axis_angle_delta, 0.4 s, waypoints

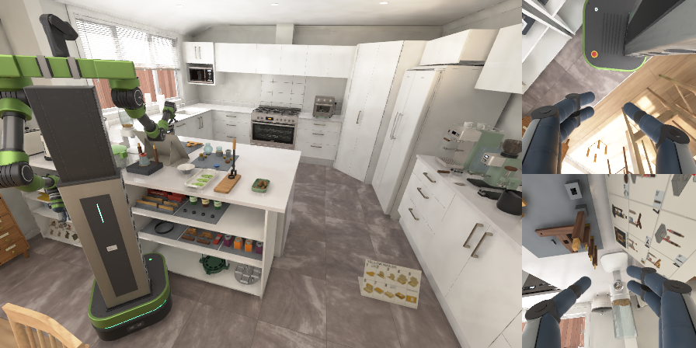R 729 -435 1189, 42 43 -80, -68 73 3, 49, tips 0 -34 146, 12 33 146, -12 33 146. L 37 219 834, 0 0 -100, -100 0 0, 40, tips 0 29 145, 12 -28 146, -12 -28 146. Base. Camera -1361 -291 1675, 79 -43 -44, -46 -89 4

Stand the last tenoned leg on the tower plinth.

right position: 5.8 -3.6 -4.7; rotation: -0.42 -0.63 0.65 2.7; gripper: 5.0; thumb: 0.0 0.0 0.0; index: 0.0 0.0 0.0; middle: 0.0 0.0 0.0
left position: 0.0 0.0 0.0; gripper: 4.0; thumb: 0.0 0.0 0.0; index: 0.0 0.1 0.0; middle: 0.0 0.1 0.0
base: 0.0 0.0 0.0
